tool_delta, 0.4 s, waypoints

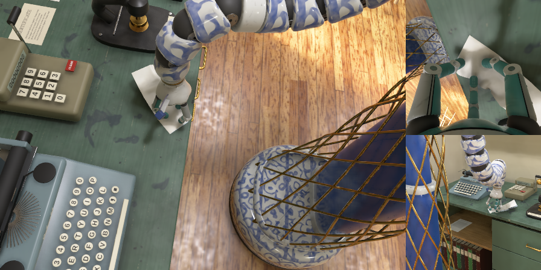R 29 867 466, 9 99 -10, -65 14 75, 37, tips 0 -26 147, 23 13 147, -23 14 146. Camera 1664, 11 90 42, 99 -12 0

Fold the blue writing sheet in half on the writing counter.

R486493503500496471501t500500500i501500501m500499500
